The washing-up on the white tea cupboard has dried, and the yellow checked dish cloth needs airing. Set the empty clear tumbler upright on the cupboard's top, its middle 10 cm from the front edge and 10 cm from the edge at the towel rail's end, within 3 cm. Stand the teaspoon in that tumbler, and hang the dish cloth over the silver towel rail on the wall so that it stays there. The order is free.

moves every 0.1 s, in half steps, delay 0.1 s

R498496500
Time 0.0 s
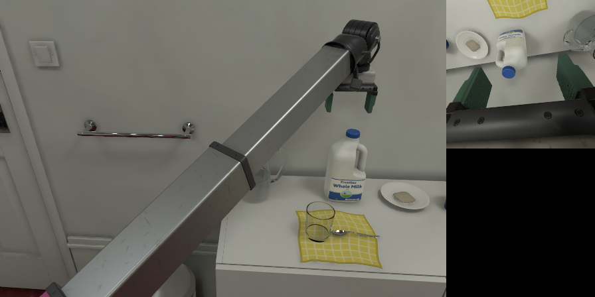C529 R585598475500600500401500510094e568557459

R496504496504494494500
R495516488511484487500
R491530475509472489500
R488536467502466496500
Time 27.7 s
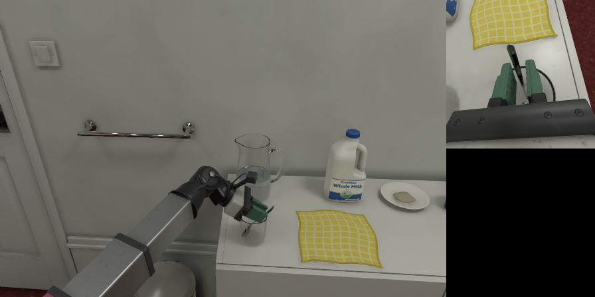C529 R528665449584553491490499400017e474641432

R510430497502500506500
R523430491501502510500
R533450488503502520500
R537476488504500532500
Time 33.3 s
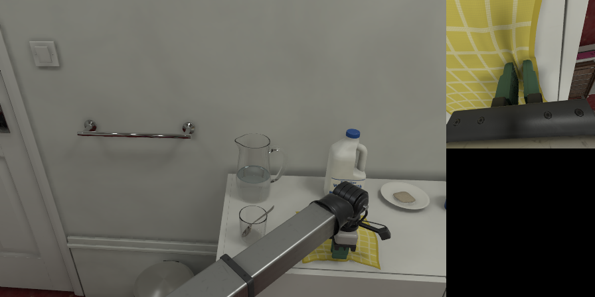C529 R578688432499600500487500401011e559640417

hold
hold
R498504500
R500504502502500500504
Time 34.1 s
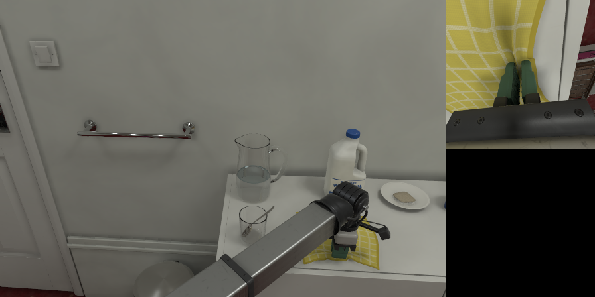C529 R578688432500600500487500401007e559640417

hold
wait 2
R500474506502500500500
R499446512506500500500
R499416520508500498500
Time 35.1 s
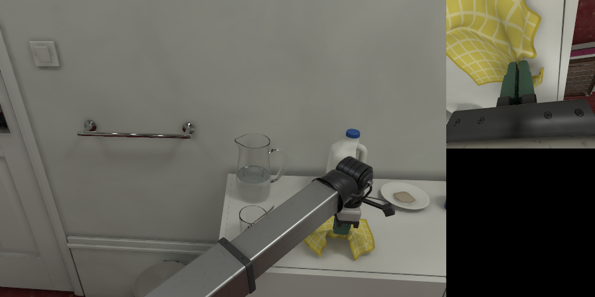C529 R578667436500600507487507401002e559622418

R487384523518500497500
R486384525518500497500
R485384523518500497500
R483384523518500497500
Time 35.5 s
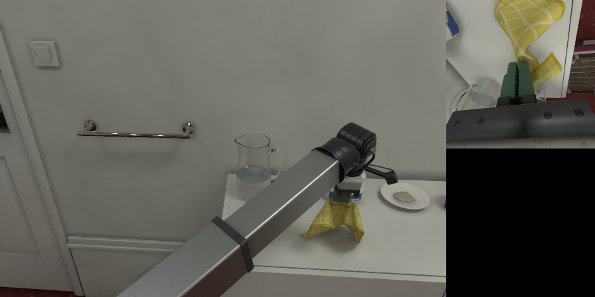C529 R576644441502598519487519403002e556601417

R483388523518500499500
R485402521516500499500
R489424515512498499500
R493456510508498498500
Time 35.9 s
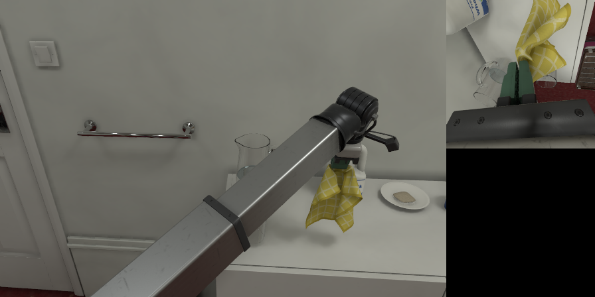C529 R573621446503595531487531406002e553582416

hold
hold
hold
hold
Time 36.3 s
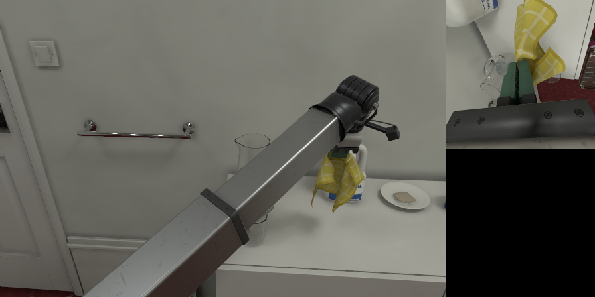C529 R573616447503594534488534407002e552578416

hold
R498498500
hold
hold
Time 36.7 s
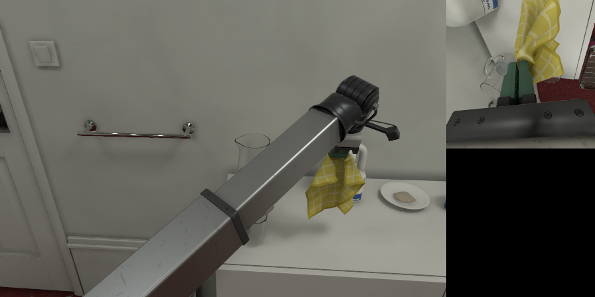C529 R573616447503594534488534407002e552578416

hold
hold
hold
R494496502
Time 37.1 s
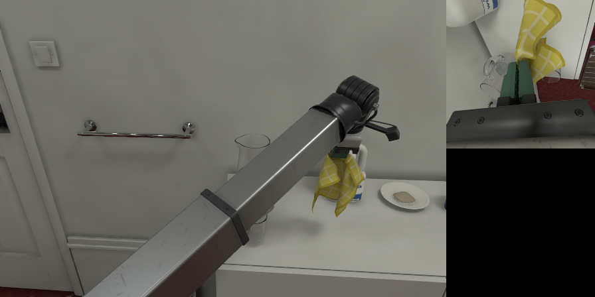C529 R573616447503594534488534407002e552578415

R473488512504500500500
R449478523508500498500
R422468535512500497500
R403462542514500497500
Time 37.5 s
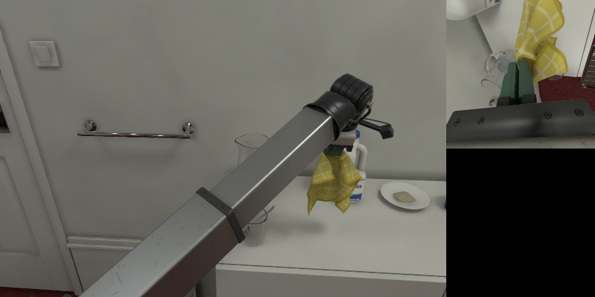C529 R568614449504593537488537408002e548577416

R395458546516500499500
R395460548516500499500
R397460546516500499500
R395460548516500499500
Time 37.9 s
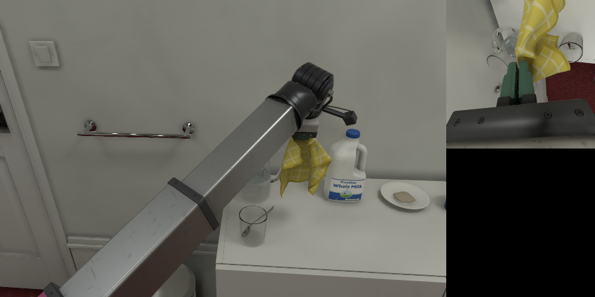C529 R548607458505589546489546412002e528572419

R397462550516498499500
R399466552516498497500
R399468554516500497500
R396470556516500499500
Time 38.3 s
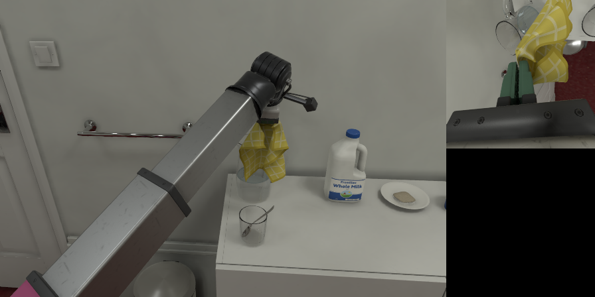C529 R527599468506583556490556418002e509569424

R398474560516500499500
R400478562514500499500
R402482564514498499500
R404486566514498499500
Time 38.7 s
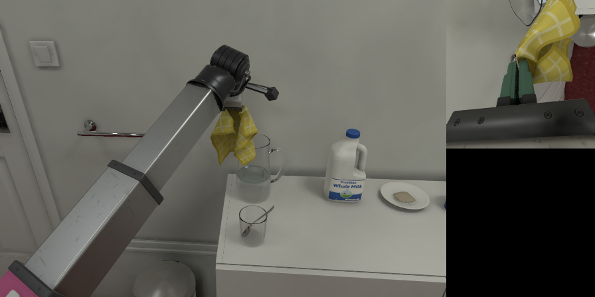C529 R506594480507576564491564424002e489567430

R404486566514500499500
R402486568514500499500
R402486568514498497500
R404488568514498497500
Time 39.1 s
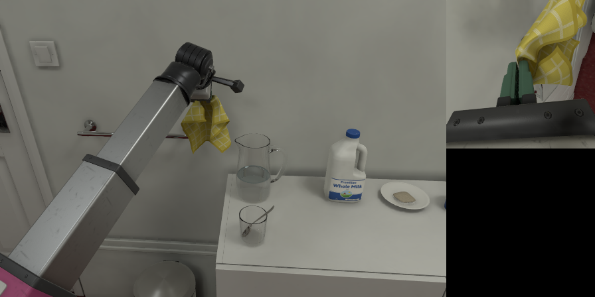C529 R486592493508570571492572431002e471568439

R404486566514500499500
R404486566516500499500
R404488568516500499500
R406490570514498499500
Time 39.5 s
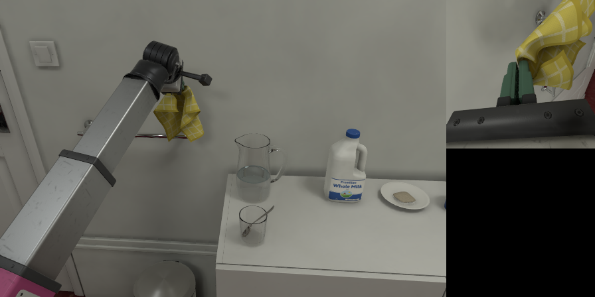C529 R466589507509562578493578438002e453569449

R409492573512498499500
R415494573510500499500
R422498571
R426500572
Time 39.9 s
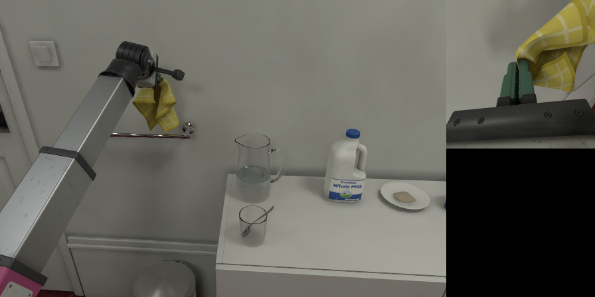C529 R447588522509555583494584445002e436571460

R429504576
R433506576
R444506569
R452506557
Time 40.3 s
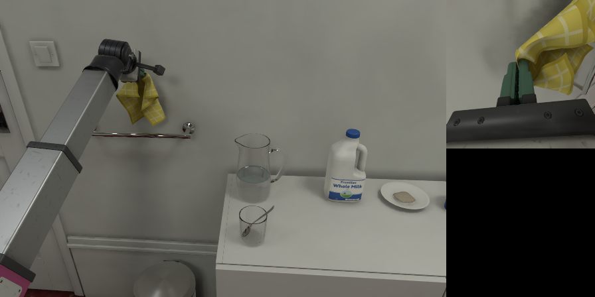C529 R432589537509554583494584446002e423571474

R467512546
R476522535
R489542519
R498560506
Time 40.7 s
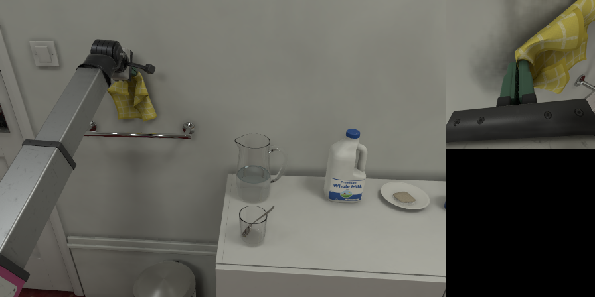C529 R424592547509554583494584446002e416574484

R502570500
R500568500
R500564500
R500556500
